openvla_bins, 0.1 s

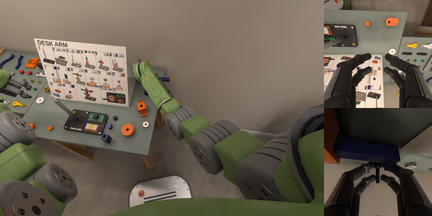R -130 -239 932, -19 -30 93, -97 22 -12, 13, tips 18 -15 147, 18 14 147, -18 13 147, -18 -13 147. L -579 -68 643, 2 34 94, -99 -14 7, 30, tips 18 23 147, 18 -23 146, -18 -22 146, -18 23 147. Base. Camera 725, 0 -49 -87

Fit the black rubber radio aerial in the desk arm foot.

128 128 128 128 128 128 18 128 125 127 128 131 127 128 127 127 128 129 127 128 128 128 128 128 128 62 128 128 128 128 128 128 128 128 128 128 128 128 128 128 128
